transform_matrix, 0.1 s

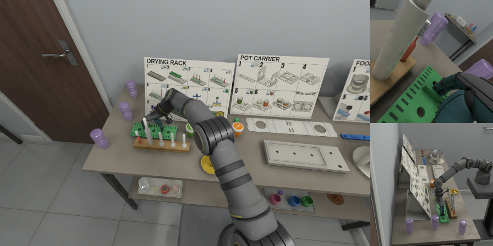R 511 362 26, -9 1 -100, 4 100 0, 73, tips 12 -4 104, 17 81 105, 3 82 105. Base. Head 5 50. Camera 17 166 676, 64 6 -77, 9 -100 0
matrix: -0.995 0.037 -0.090 0.511 0.036 0.999 0.006 0.362 0.090 0.002 -0.996 0.026; gripper: 0.073; thumb: 0.012 -0.004 0.104; index: 0.017 0.081 0.105; middle: 0.003 0.082 0.105
base: 0.000 0.000 0.000
head: 0.087 0.873

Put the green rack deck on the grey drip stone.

matrix: -0.995 0.036 -0.089 0.511 0.036 0.999 0.006 0.362 0.089 0.003 -0.996 0.045; gripper: 0.058; thumb: 0.013 0.017 0.106; index: 0.017 0.069 0.107; middle: 0.004 0.073 0.105
base: 0.000 0.000 0.001
head: 0.087 0.874
